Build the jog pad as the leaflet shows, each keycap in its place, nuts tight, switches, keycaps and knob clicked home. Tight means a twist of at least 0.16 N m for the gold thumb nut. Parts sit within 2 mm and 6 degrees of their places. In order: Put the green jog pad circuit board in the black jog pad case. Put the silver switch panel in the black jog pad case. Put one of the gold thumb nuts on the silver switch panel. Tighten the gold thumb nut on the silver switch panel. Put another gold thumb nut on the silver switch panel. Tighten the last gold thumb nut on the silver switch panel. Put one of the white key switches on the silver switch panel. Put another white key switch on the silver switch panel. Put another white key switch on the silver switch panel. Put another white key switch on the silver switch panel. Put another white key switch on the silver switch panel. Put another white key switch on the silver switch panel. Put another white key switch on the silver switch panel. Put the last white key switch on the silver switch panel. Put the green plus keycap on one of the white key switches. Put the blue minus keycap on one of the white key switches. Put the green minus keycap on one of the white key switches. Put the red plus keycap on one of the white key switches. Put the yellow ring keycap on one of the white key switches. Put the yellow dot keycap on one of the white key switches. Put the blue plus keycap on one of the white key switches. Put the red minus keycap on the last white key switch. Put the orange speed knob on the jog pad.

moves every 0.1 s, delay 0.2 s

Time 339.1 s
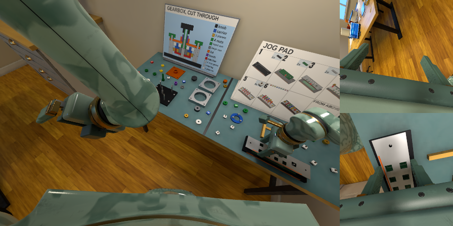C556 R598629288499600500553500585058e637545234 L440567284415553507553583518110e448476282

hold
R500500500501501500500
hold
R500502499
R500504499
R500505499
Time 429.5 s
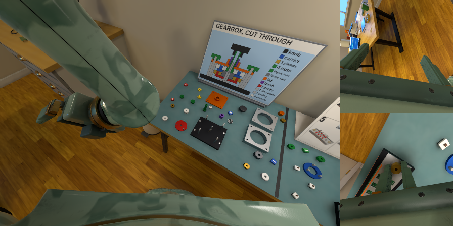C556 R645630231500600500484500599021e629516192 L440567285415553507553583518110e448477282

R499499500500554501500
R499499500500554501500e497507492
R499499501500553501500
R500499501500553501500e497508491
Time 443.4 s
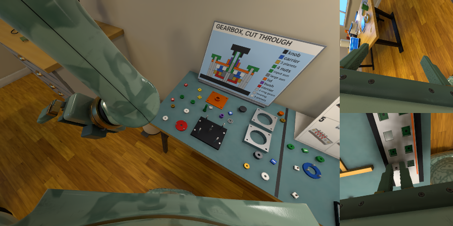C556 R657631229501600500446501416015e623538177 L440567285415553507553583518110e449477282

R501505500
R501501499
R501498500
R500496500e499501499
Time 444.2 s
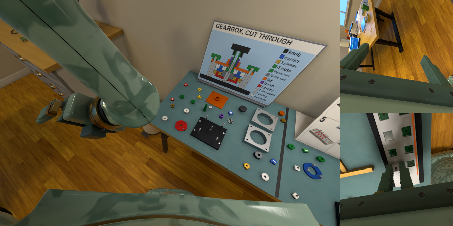C556 R656630229500600500446500416014e622538177 L440567285415553507553583518110e448476282

R499497499500500500510
R499497499499500500506
hold
hold
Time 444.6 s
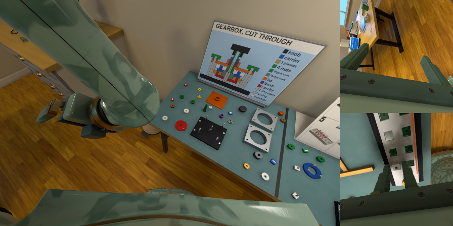C556 R657630229500600501446500416024e622538177 L440567285415553507553583518110e448477282

hold
hold
R500488500
R498477502
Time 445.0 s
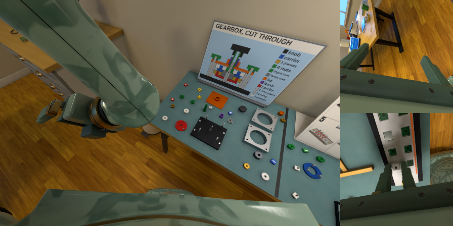C556 R656630228500600500446499416020e622537177 L440567285415553507553583518110e448477282

R490475514501499500500
R480482528500498500500
R474489539e511500514
R471495544500498500500e515505521
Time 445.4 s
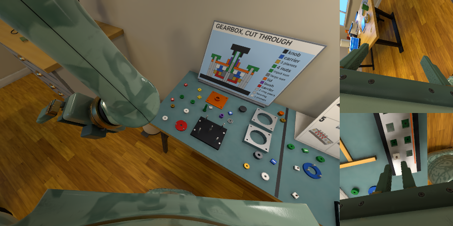C556 R654621233500600500446500416020e622534176 L440567285415553507553583518110e448477282

R470498545e517508527
R469500545500498501500e518507530
R470500545e518507535
R471500543500498500500e517505537
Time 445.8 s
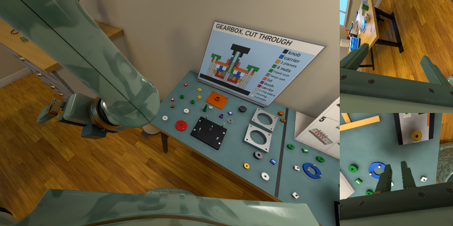C556 R642620251500600500448500414020e627535185 L440567285415553507553583518110e448477282

R476502534e513504533
R484503523e508504523
R492502512e504502512
hold
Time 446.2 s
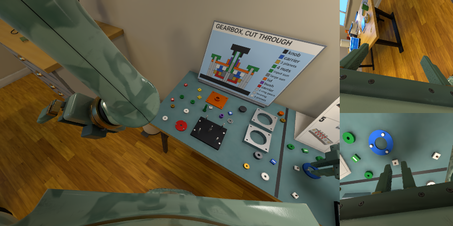C556 R631621267500600500450500413020e634537199 L440567285415553507553583518110e448477282

hold
hold
R500509500500498501508
R499518500
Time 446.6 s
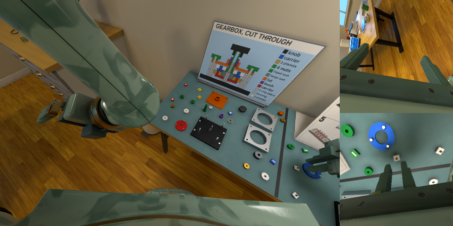C556 R630621269500600500450500413020e635538203 L440567285415553507553583518110e448477282

R499522500500498500500
R499521499500498500500
R500518500
R500514500
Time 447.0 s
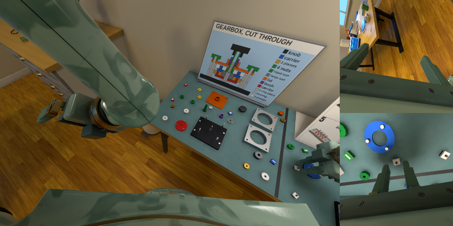C556 R630628269500600500453500412028e636538206 L440567285415553507553583518110e448477282

R500508500
hold
hold
hold
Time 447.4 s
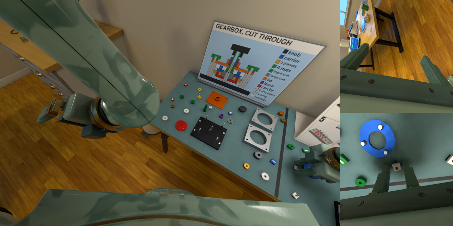C556 R630634269499600500454499411028e637539209 L440567285415553507553583518110e448477282

R500500499500500500472
hold
hold
hold
R500494500
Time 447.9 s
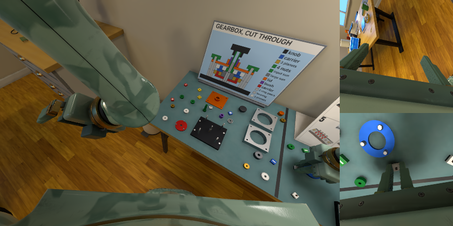C556 R630634269499600500454499411014e637539209 L440567285415553507553583518110e448477282

R500483500
R504475494e495500478
R511471484500501500500e491499468
R519474473500502500500
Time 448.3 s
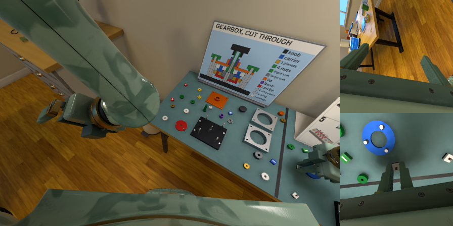C556 R630629269499600500454500411014e637538207 L440567285415553507553583518110e448477282

R526483464500502500500
R531492460500502500500
R532497458500502500500
R532500458500503499500e484497472
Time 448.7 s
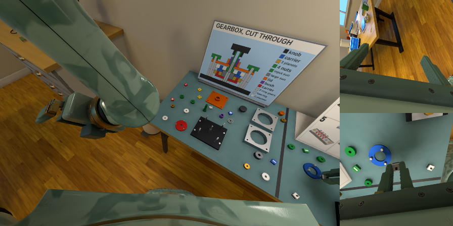C556 R639620257499600500452500413014e632536193 L440567284415553507553583518110e448476281

R532500458
R532500458500502499500
R533501457500502500500
R530503461500503500500
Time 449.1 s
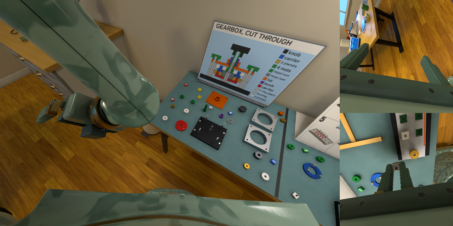C556 R652620239500600500449500414014e625534181 L440567285415553507553583518110e448477282

R526506465e493504491
R518509476
R506511492500501499500
R498511502
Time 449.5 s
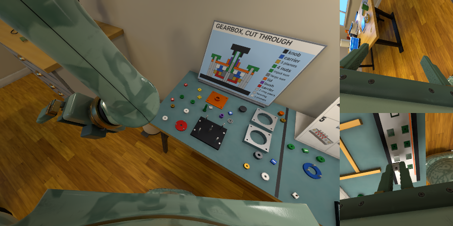C556 R664622223499600501446500416014e621534175 L440567285415553507553583518110e448477282

R495510504
R497507503
hold
hold
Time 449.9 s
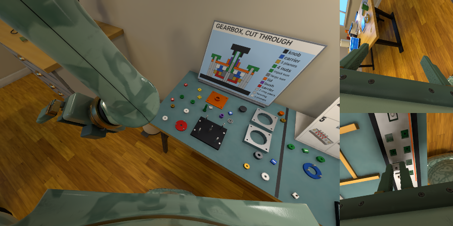C556 R663626223500600500446500416014e621536176 L440567285415553507553583518110e448477282

hold
R499503501
R499506502499501500500
R499506503
R498505502
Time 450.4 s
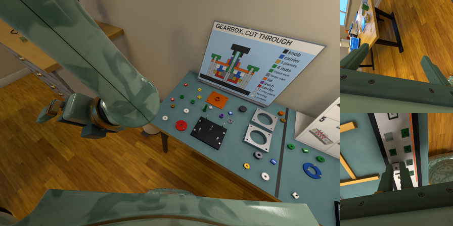C556 R663628224500600500446500416014e622537176 L440567285415553507553583518110e448477282

R499505501
R500504500
R500503500
hold
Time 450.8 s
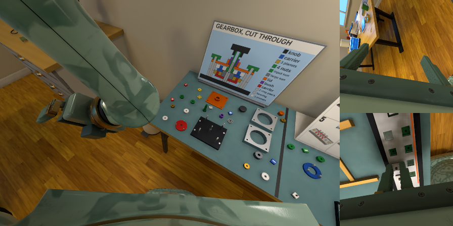C556 R663630225500600499445499417014e623538178 L440567285415553507553583518110e448477282

hold
R500504500
R500507500
R499509500
R499511500
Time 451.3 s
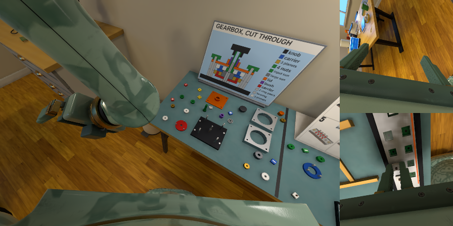C556 R663630225500600500445500417014e623538178 L440567285415553507553583518110e448477282

hold
R500509500
R500505500
R500501500
R500498500
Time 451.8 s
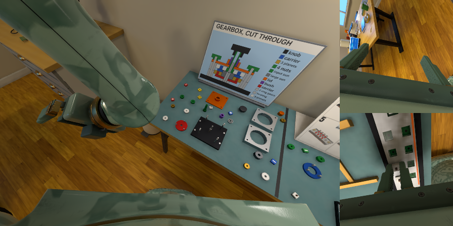C556 R663631225500600500445500416014e624538178 L440567285415553507553583518110e449477282

R500496500
hold
hold
hold
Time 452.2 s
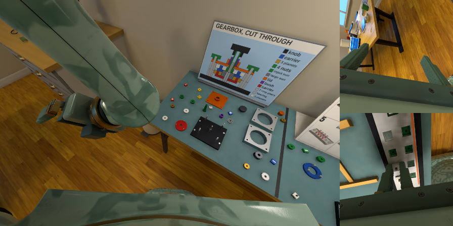C556 R663631224500600499445499416014e623538178 L440567285415553507553583518110e448476282

R499496500500500500510
R499496500500500500506
hold
hold
hold
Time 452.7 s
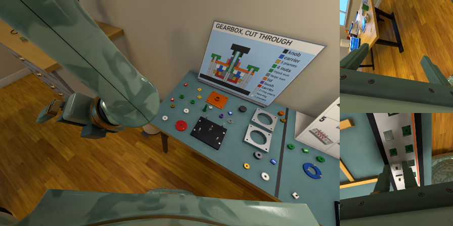C556 R663630225500600500445500417020e623537178 L440567285415553507553583518110e448477282

hold
hold
R500487500e497497496
R498476502500499500500e494491492
R487475513500498500500
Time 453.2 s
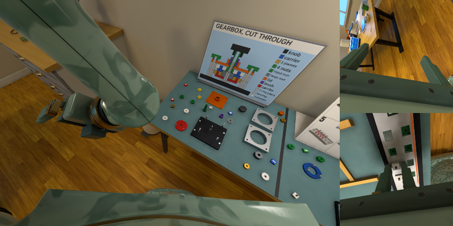C556 R663630225500600500445500417020e623537178 L440567285415553507553583518110e448477282

R474482527500496500500
R466489538500495500500
R463495542500495500500
R462498543500495501500e514505520
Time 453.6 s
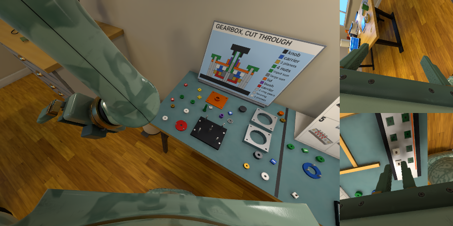C556 R658621231500600500447500415020e622534177 L440567285415553507553583518110e448477282

R462499542500495501500e515508523
R462499542500495501500e517506529
R461500543500495501500e518506534
R462500542500495500500e517508538
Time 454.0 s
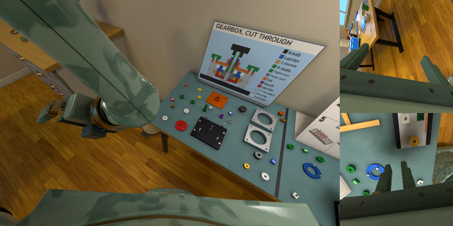C556 R642620248500600500454500411020e627534184 L440567285415553507553583518110e448477282

R462499542500495500500
R462498543500495500500
R462499543500495501500
R462499542500495501500
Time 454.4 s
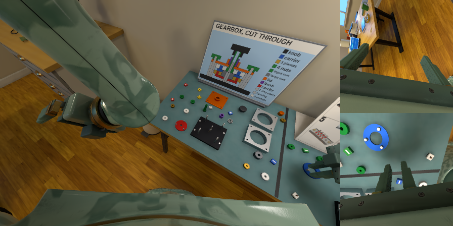C556 R626620267501600499460500408020e635537201 L440567285415553507553583518110e448477282

R462499542501495501500
R462499542501495500500
R462499542500495500500
R462499543500495500500
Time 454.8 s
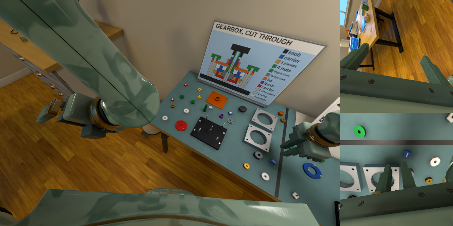C556 R610620285500600499467499406020e638538224 L440567285415553507553583518110e448477282

R463499543501495501500e485499557
R463500542501495501500
R463499542501495500500
R462499542500495500500
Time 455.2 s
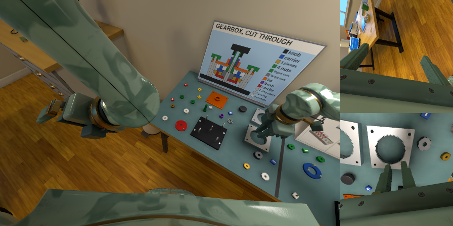C556 R594620303500600499474499403020e635539249 L440567285415553507553583518110e448477282

R462499543500495500500
R463499543501495500500
R463499542501495500500
R463500542501495501500
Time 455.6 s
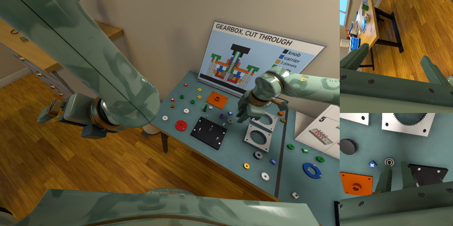C556 R578620322500600499481499402020e623540271 L440567285415553507553583518110e448477282

R464501542501495501500
R472502533501496500500
R481502522
R491501512501499500500
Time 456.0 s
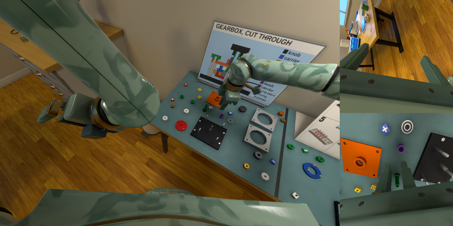C556 R562620340500600499488499401020e607542287 L440567285415553507553583518110e448477282

hold
hold
hold
hold
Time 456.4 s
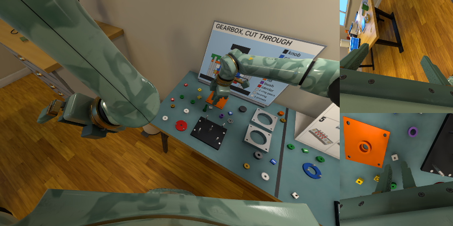C556 R557621346500600499491499400020e599543292 L440567285415553507553583518110e448477282

hold
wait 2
R501509501500499500508
R501519502501497500500
R500524502501497500500
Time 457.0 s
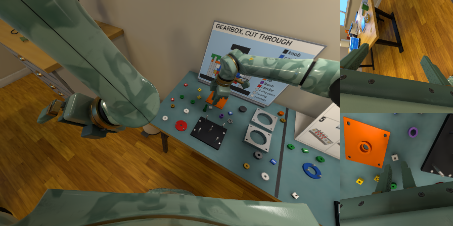C556 R557621346500600500491500400020e600543292 L440567285415553507553583518110e448477282

R500523502501498500500
R500520501500499500500
R500516500
R499508500
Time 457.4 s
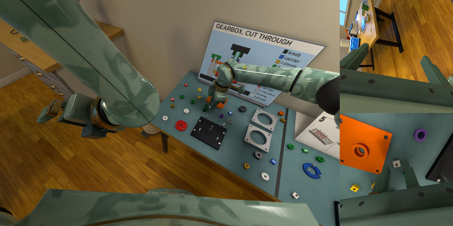C556 R557631347500600500494500400028e598549292 L440567285415553507553583518110e448477282

R500502499
hold
hold
R500500500500500500472
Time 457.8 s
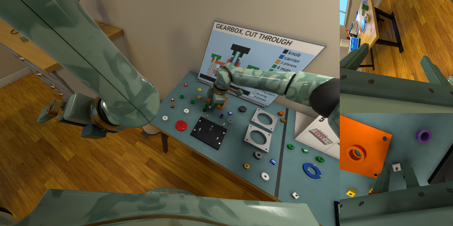C556 R557634347500600500495500400028e596551293 L440567285415553507553583518110e448477282

hold
hold
hold
R500497500
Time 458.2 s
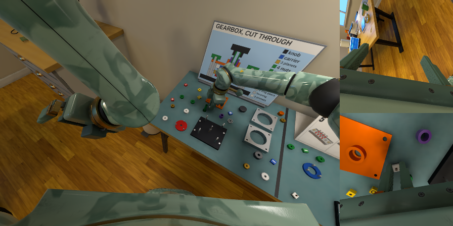C556 R557635347500600500495500400014e596551293 L440567285415553507553583518110e448477282

R500488500
R501478498
R509471489500502499500e518478494
R518468479500503500500
R529476467500504500500
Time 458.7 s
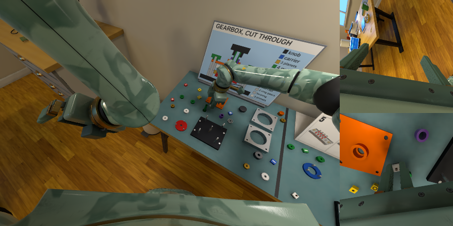C556 R557630347500600500495500400014e598549292 L440567285415553507553583518110e448477282

R535487460499505500500
R538495456499505500500
R538498456499505500500
R539500456499505500500
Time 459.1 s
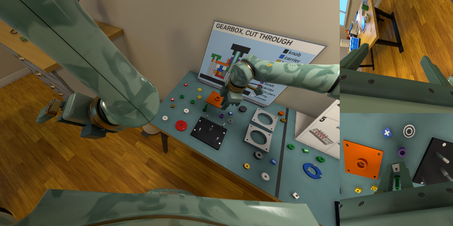C556 R568620335500600501489501401014e613541283 L440567285415553507553583518110e448476282

R538501457499505500500
R538501456499505500500
R538501456499505500500
R539501456499505500500
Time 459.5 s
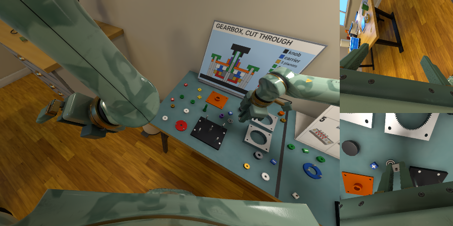C556 R584619317500600501482501402014e628539264 L440567285415553507553583518110e448476282

R538501457499505500500
R538500457499505500500
R538500457499505499500
R538500457500505499500
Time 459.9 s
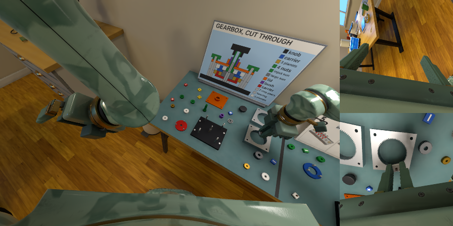C556 R600619299500600501475501403014e637539241 L440567285415553507553583518110e448476282

R538500457500505500500
R538500457500505500500e494499444
R538500457500505500500e489500447
R538501457500505500500e487497452
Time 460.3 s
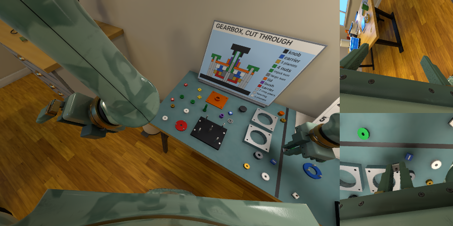C556 R616619281500600501468501405014e638538216 L440567285415553507553583518110e448476282

R538501458499505499500e486496458
R538499458499505499500
R538500457500505500500
R538500458500505500500
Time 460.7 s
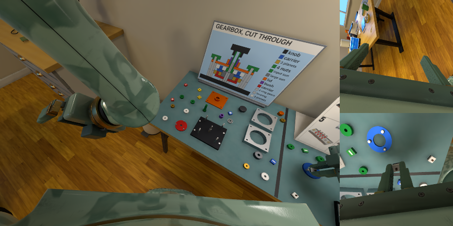C556 R632620263500600501461501408014e633537195 L440567285415553507553583518110e448477282

R538500458500505499500e485497476
R539500458500505499500e486498479
R539500457500505500500e488499483
R538500457500505500500e491499488
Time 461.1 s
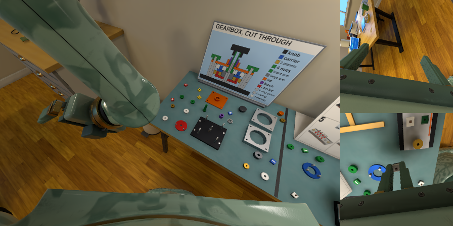C556 R648620245500600500455500411014e626535182 L440567285415553507553583518110e448477282

R537502458500505499500e493500491
R534505463500504499500e497502496
R528508469499504499500e499505499
R515510484
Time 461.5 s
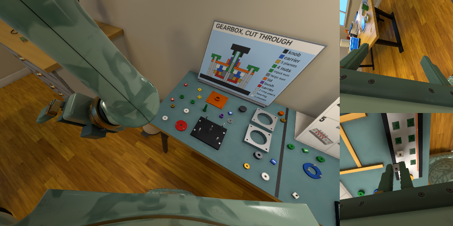C556 R664620226499600501448500414014e622534176 L440567285415553507553583518110e448477282

R502511498
R496511504
R496510504
hold
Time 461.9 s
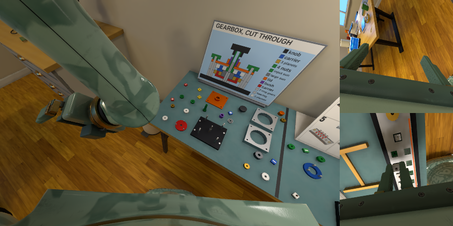C556 R671624218500600500445500416014e622536176 L440567284415553507553583518110e448476281

R499501501
hold
hold
hold
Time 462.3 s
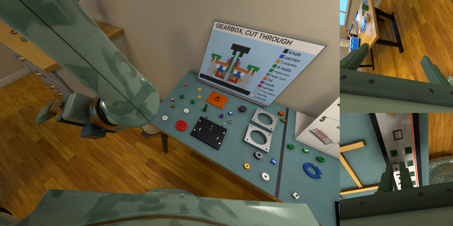C556 R670627219500600500445500416014e622537177 L440567284415553507553583518110e448476281

hold
R499502500
R499505500501501500500
R499506501
R498505501
R499504501
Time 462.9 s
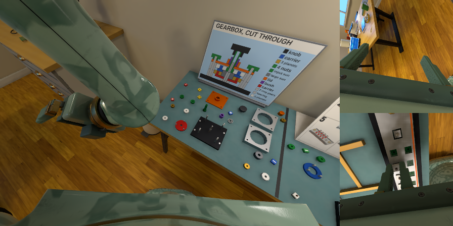C556 R670628220500600500445500416014e622538177 L440567284415553507553583518110e448476281

R500504500
hold
hold
hold
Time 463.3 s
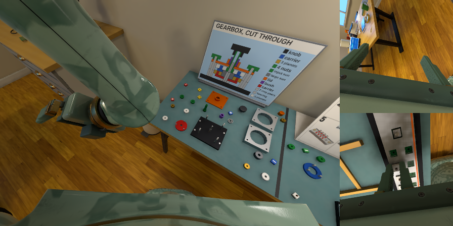C556 R670629220500600501445501417014e623539178 L440567284415553507553583518110e448476281

R500505500
R500507500
R500509499
R500511499500500501500
R500511499
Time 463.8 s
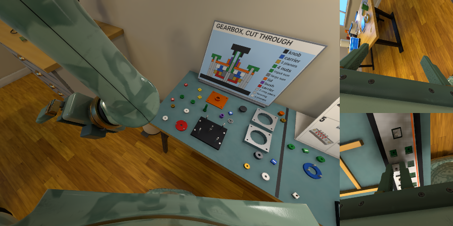C556 R670629220501600500445501417015e623539178 L440567285415553507553583518110e448476282

hold
R501506499
R501501499
R501499499
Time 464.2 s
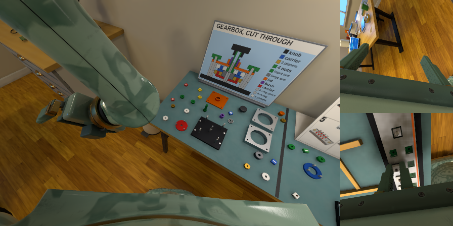C556 R670630220500600500445500416015e624539178 L440567284416553507553583518110e449476282

R501496499
hold
hold
hold
